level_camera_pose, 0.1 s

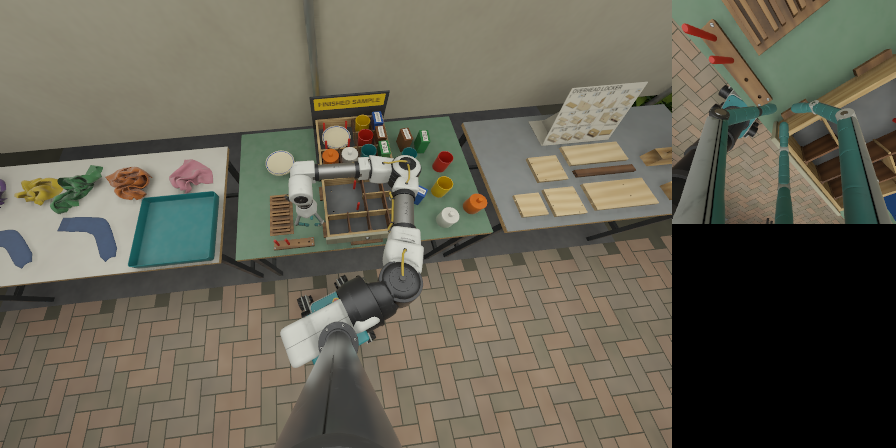R -113 946 371, 2 100 0, 84 -2 54, 27, tips 0 -19 200, 17 10 199, -17 10 200. Base. Camera 1081, 0 93 36, 100 0 0
R472736343502600500584498554027t500500500i500500500m500500500 B500500500

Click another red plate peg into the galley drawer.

R455736334501600500581499559026
